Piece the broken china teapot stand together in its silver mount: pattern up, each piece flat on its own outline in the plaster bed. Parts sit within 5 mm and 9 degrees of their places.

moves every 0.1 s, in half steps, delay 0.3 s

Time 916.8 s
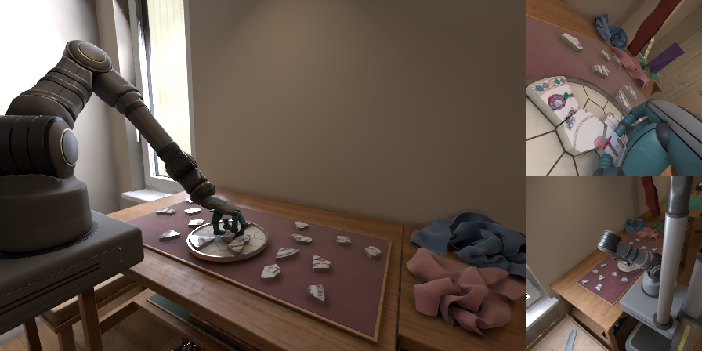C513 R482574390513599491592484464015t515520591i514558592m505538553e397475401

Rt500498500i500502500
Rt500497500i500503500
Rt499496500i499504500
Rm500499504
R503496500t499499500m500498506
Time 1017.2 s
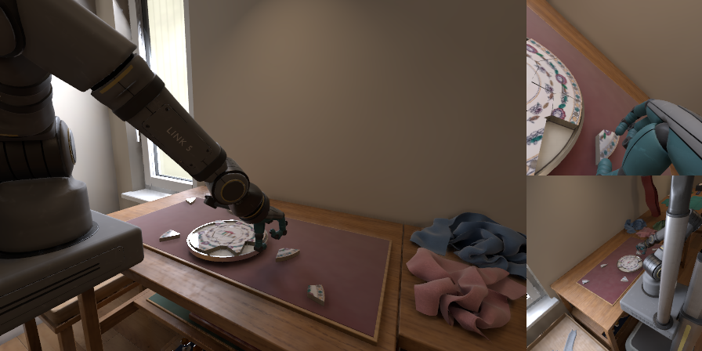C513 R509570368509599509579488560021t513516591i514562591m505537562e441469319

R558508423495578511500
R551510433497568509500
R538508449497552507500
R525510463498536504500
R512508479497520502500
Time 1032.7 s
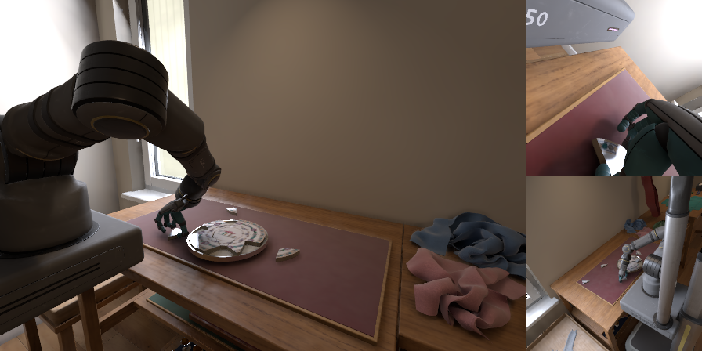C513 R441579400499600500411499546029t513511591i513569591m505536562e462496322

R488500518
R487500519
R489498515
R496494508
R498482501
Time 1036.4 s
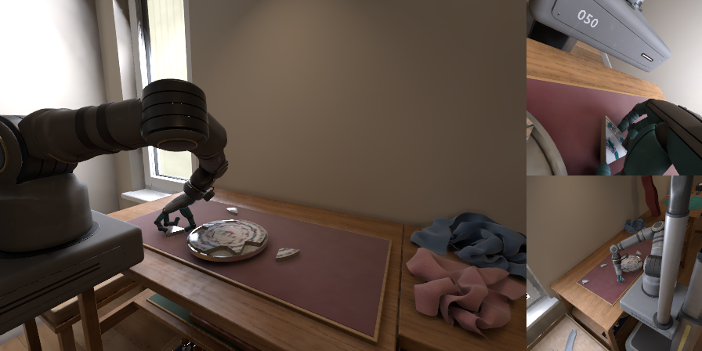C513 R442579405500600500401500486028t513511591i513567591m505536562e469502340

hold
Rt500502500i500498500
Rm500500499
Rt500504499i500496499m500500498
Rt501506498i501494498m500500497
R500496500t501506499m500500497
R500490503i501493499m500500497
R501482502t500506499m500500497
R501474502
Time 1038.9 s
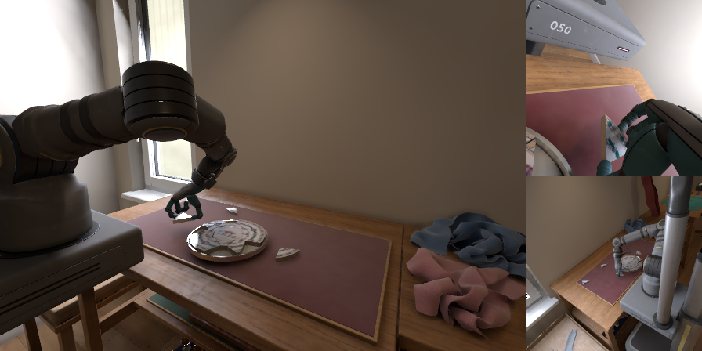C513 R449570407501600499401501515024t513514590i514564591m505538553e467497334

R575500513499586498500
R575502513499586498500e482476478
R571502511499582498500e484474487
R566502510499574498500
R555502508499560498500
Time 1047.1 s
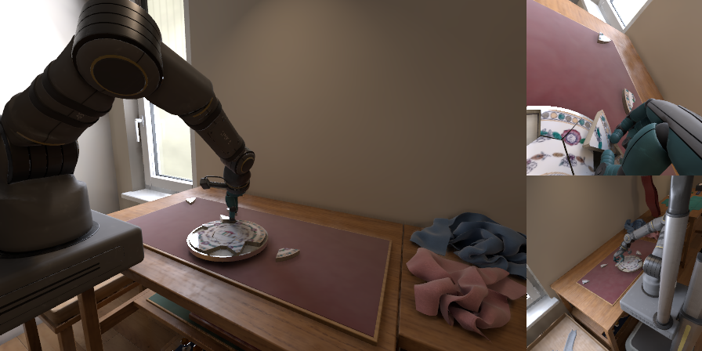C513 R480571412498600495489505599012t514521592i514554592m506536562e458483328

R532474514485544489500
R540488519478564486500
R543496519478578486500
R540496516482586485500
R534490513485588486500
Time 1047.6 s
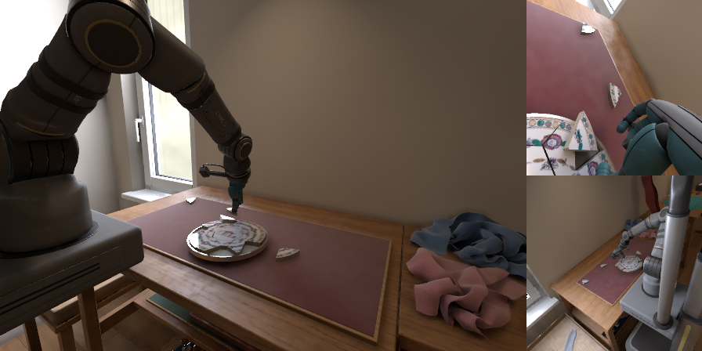C513 R483565413501599488506511599027t513512591i513567591m506536562e454475332

R525482507490586485500e421464614
R515476504494584487500
R508478497498582487500
R498482494501578487500
R490488490502574486500
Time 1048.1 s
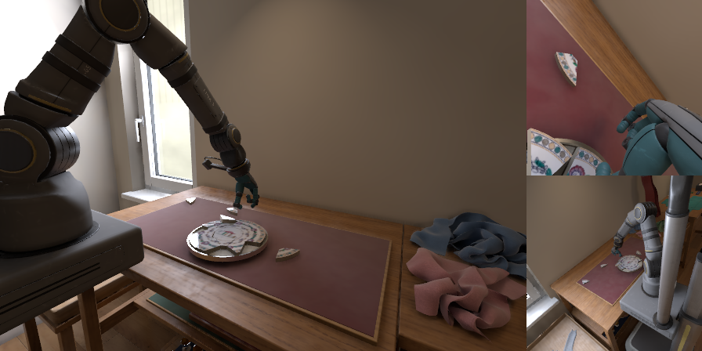C513 R490564415497597476565520573027t513512591i513567591m506536562e439460362

R482492485506570484500
R476498483509564481500
R470504482513556481500
R465514478515548480500
R461518476518540480500
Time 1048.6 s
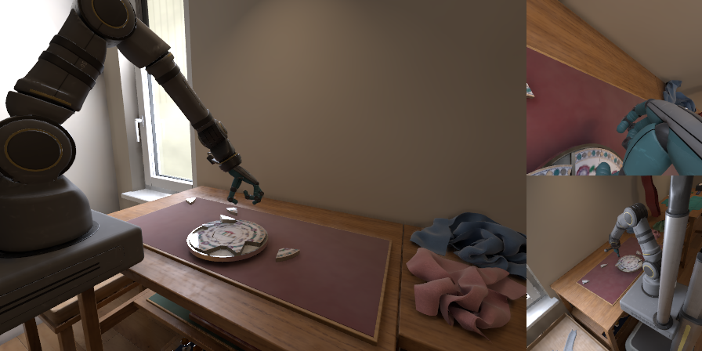C513 R488561414494598481596511525027t513512591i513567591m506536562e428457373

R461516476518530480500
R466518480517520483500
R474526484514512485500
R485528489
R494518495505504497500
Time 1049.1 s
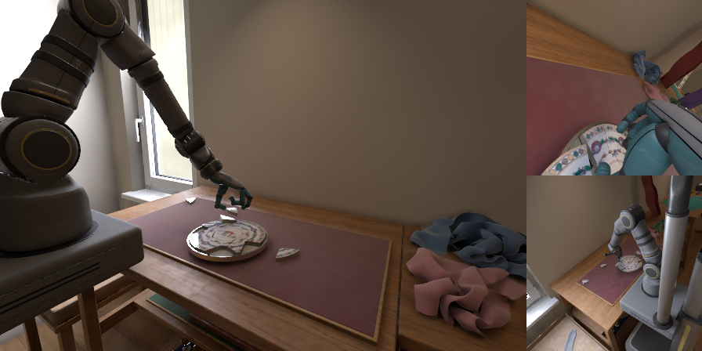C513 R480564409505600494600495494027t513512591i513567591m506536562e421456376

hold
hold
R500500500
hold
R500506500
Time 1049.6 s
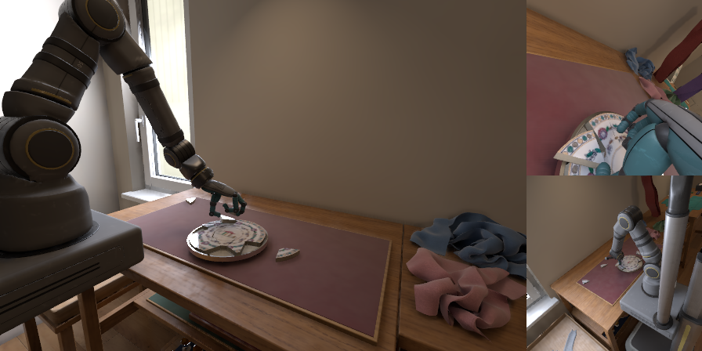C513 R478568407510600499599490489027t513512591i513567591m506536562e419457378

R497518500
R497526500
R499524498
R504514499
R509506499
R512502499
R513500498
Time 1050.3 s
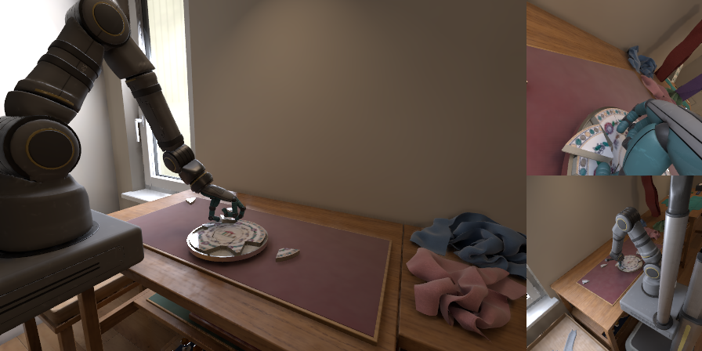C513 R477572407510600499599490489027t513512591i513567591m506536562e420459381

R514500500
R514498500
R513500498
R512500499
R510500498
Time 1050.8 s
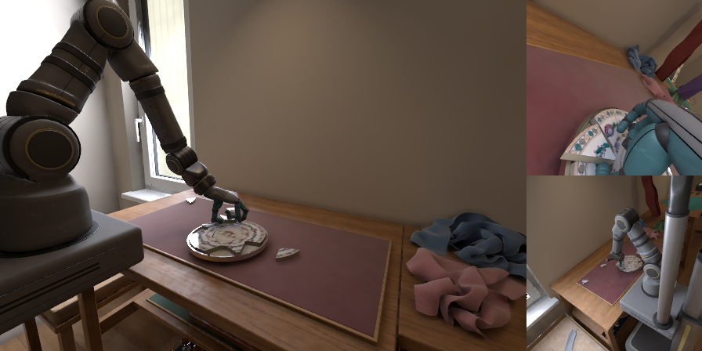C513 R480572407510600499599490489027t513512591i513567591m506536562e422460382

R509498499
R509498499
R510500500
hold
hold
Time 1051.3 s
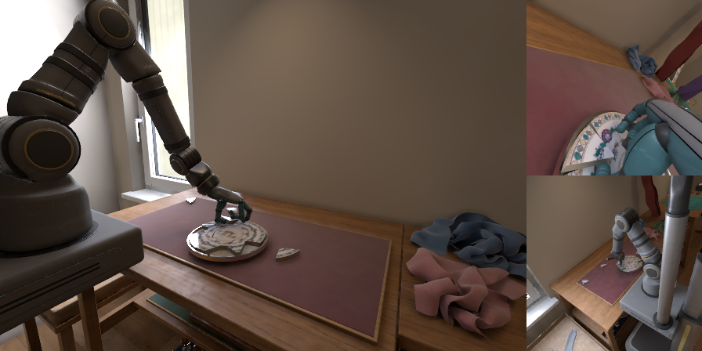C513 R482572407510600499599490489027t513512591i513567591m506536562e423460382

R500498500
R500494500
R497484500
R497474500
R500474500
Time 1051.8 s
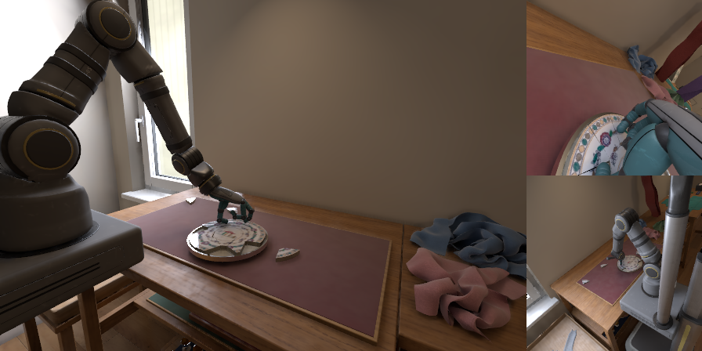C513 R483572407510600499599490489027t513512591i513567591m506536562e423460382

R501482502
hold
hold
R502500499
hold
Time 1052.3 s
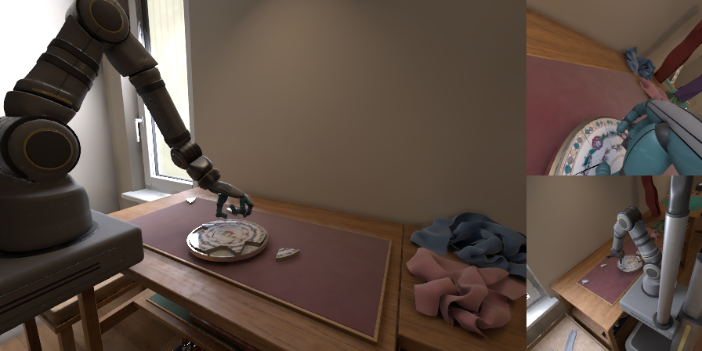C513 R483568407510600499599490489027t513512591i513567591m506536562e421458379

hold
R495498528498490501500t500502500
R490498558500478503500t500504499i500497499m500500499
R483502597500464507500t500503500i500498500m499500500
R480510621500454510500t500501500
R481518637498448511500t500502500i500497500m500500499
R482524639500448510500t501500500i500499500m501500500
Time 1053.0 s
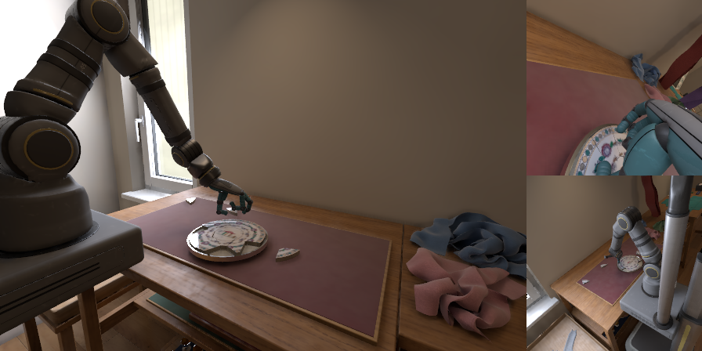C513 R481568415508600500600492500023t513515590i513565591m505536562e421459380

R486526617500456510500t500501500i500498500
R489524586500468507500m500500501
R494514548501482504500i500498500
R498506521t501503499i501496499m500500498
Rt501500500i500501500m499500500
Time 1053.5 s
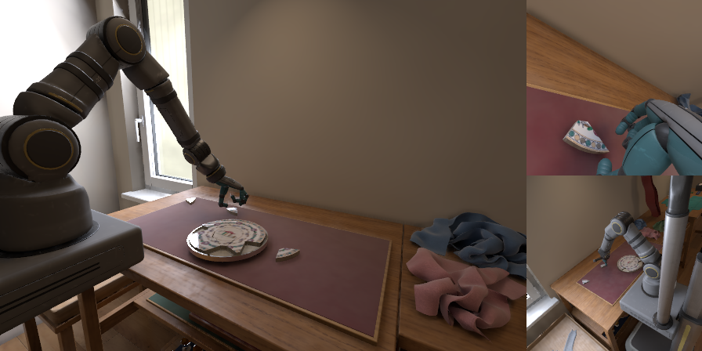C513 R477573441501600500595499532021t513516591i514563591m506536562e424464388

Rm500500501
Rm500500501
R502500499
R502510499e507506503
R500520497
R500526497
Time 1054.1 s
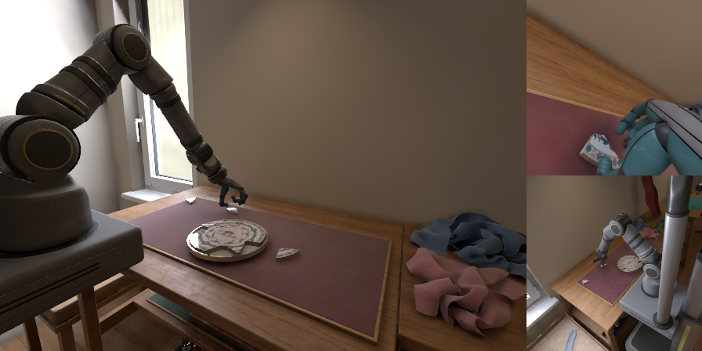C513 R477574445500600500593500537020t514516590i514563591m505536562e426467390

R499524498t500502500i500497500
R500516500i500498500
R500510500t500505499i500496499m500500498
Rt499500500i500499500m500501500
Rt500502500i500497500m500500499
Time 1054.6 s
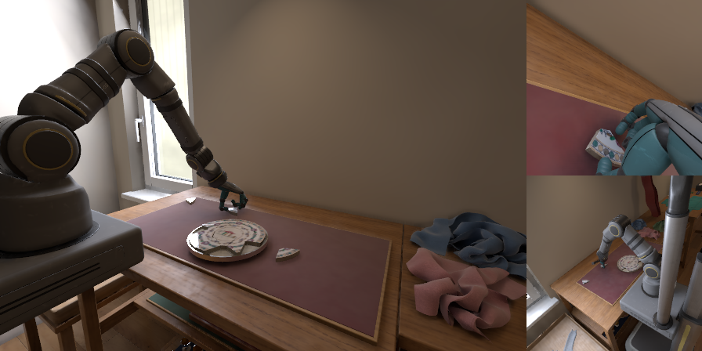C513 R477578445500600500593500537019t514517590i514562591m505536562e427469393

Rt500503499i500496499m500500497
Rt501504499i501496499m500500497
Rm500500497
Rm500500497
R500494500t500503499i500496499
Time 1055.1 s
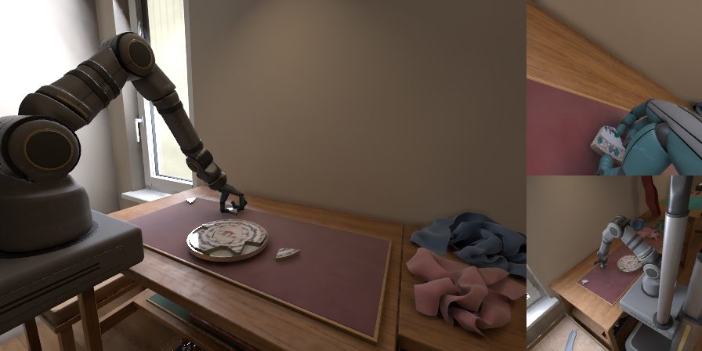C513 R477579445500600500593500537015t514520590i514558591m505537560e427470393

R500486500m500500497
R499478498t500504499
R499472498m500500498
R499470498i501496499m500501498
R500474500i501495499
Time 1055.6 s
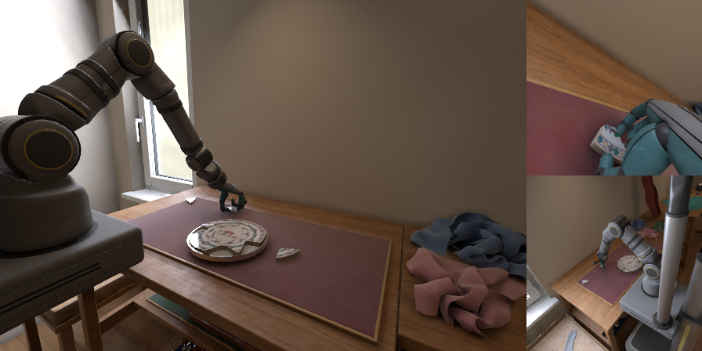C513 R476577445500600500593500537014t514521590i514558591m505537555e426469392

R500482500t500504499
hold
hold
R502500499
hold
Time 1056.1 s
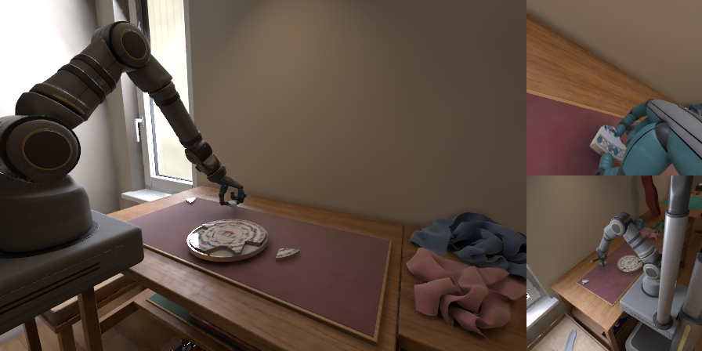C513 R476573445500600500593500537014t514521590i514558591m505538553e426466389

R499498496
R492494479500512500500
R484488455499526498500
R473486426499544498500
R467488404499558498500
R462490390499566498500
R459492385499570498500
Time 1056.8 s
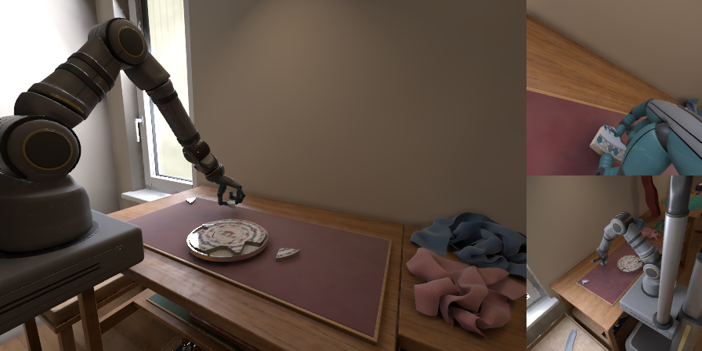C513 R475572441500600500595500531014t514521590i514558591m505538553e424464388

R456496384498570497500
R456500384498568497500
R458502395496564498500
R465502408497556500500
R474506431497544500500
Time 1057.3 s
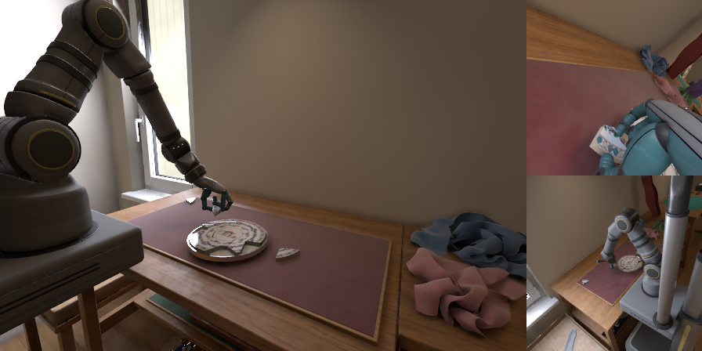C513 R465570416502600500598498478014t514521590i515558591m505538553e417457380

R482510449497532500500
R491508472
R496504488498508501500
hold
hold
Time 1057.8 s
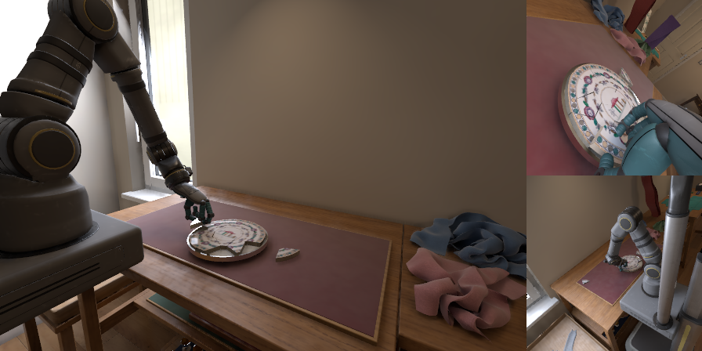C513 R458571399503600498584496446014t514521590i514558591m505538553e416456378

hold
R500508500498500501500
R500516500
R507516500
R514508500
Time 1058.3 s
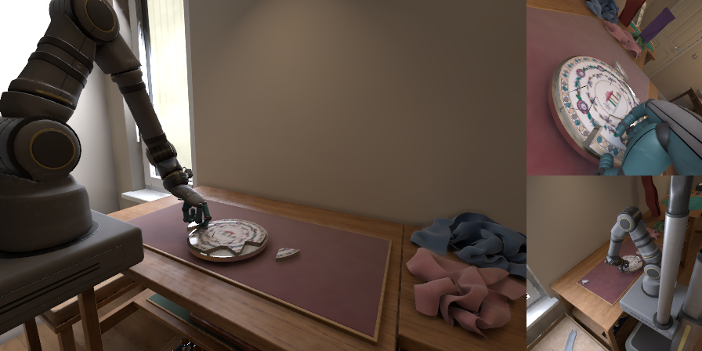C513 R458571398502600497583497444014t514521590i515558591m505538553e416457379

R516502499
R512502499
R506502501494500492500
R501502502490500485500t500503499i500496499
R500500503491500487500t500501500i500499500
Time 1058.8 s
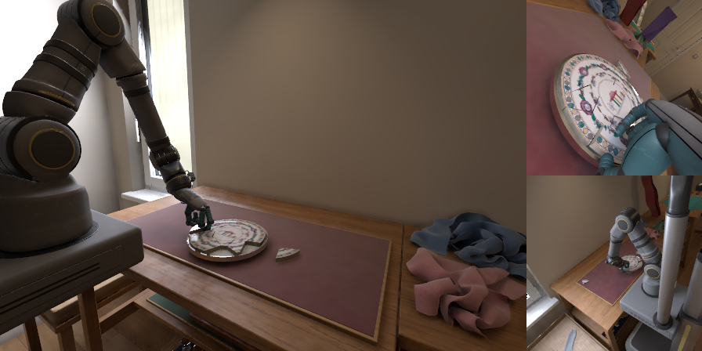C513 R460573398502600497583497444014t514521590i514558591m505538553e417458381

Rt500499500i500501500
R500498500t500498500i500501500
Rt500498500i500502500
Rt500497500i500502500
Rt500497500i500503500
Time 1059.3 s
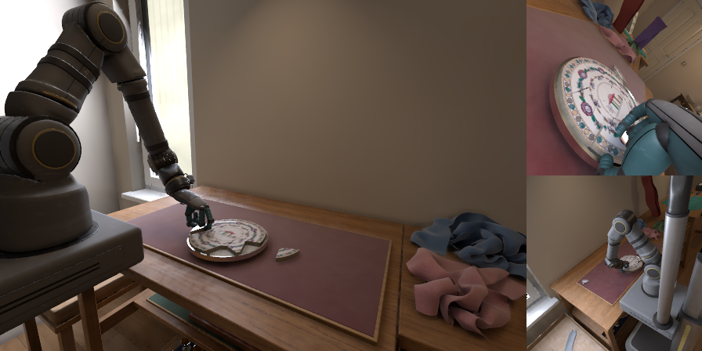C513 R460574398509599492582488444016t514520591i514559592m505538553e417460384

Rm500499504
R502496499m500500505
R500482500m500500505
R498468504t499498500i499503500m500500505
R490468524500496500500t499497500m500499504
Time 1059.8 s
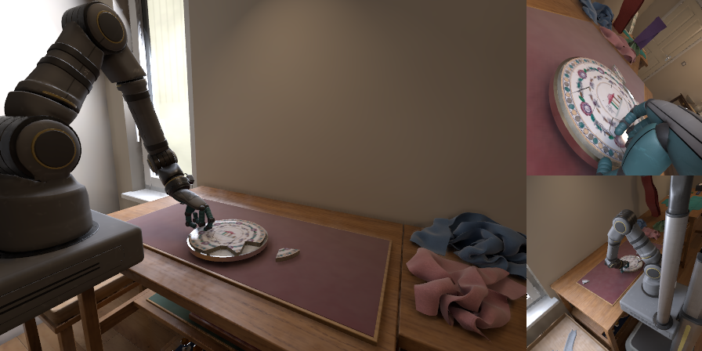C513 R460573398509599492582488444021t514516591i514562592m505537556e417460384

R481480550501492502500i499503500m500499503
R471492581502488503500t500498500
R462496602503486505500
R455500617503484505500
R453502621503482505500
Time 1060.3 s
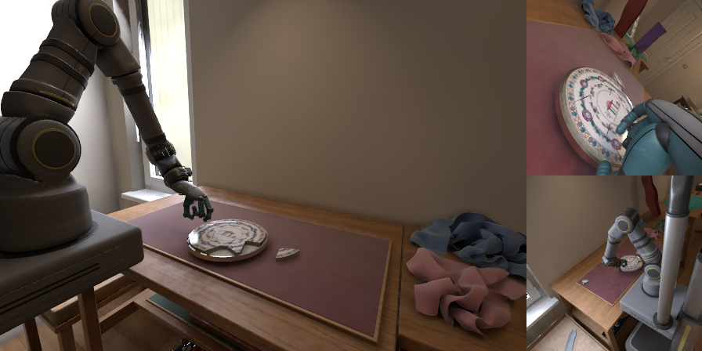C513 R458569403509599493584489447025t513513591i513565592m505536562e415458381

R455504624503482505500e500534546
R456506626505482507500
R457508623505482507500
R457510620505480507500
R454512620506482505500
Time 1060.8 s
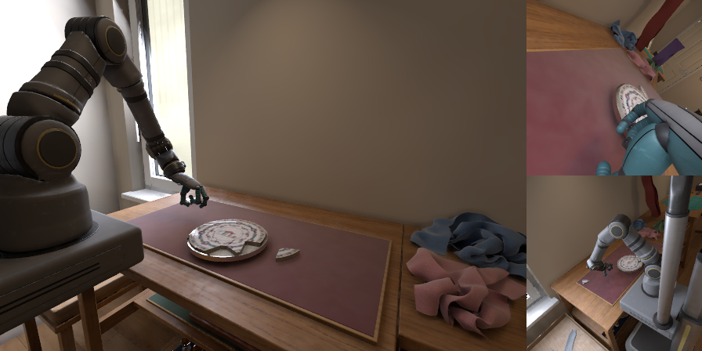C513 R448569430506600495590493458025t513513591i513566592m505536562e413463390

R454514620505482504500
R457516613503484505500
R462516600503484505500
R472514575503488505500
R482510551504492502500
